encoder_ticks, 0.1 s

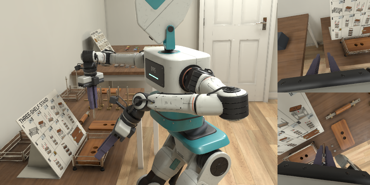R joints 84 58 -71 120 -86 104 -53, 382 -243 182, -1 0 -100, -90 -44 0, 11. L joints 112 77 -116 132 68 -49 37, 472 233 174, 57 -29 -77, -46 -89 0, 32. Torso joints 258. Base. Camera 689 1235 729, -34 -89 -31, -93 37 -4
3001,2703,1241,3416,1075,3228,1442,11,3320,2924,729,3554,2819,1491,2465,32,258,0,0,2048

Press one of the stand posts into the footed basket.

3020,2595,1224,3350,1059,3231,1409,0,3313,2927,748,3554,2831,1482,2457,32,253,0,0,2048
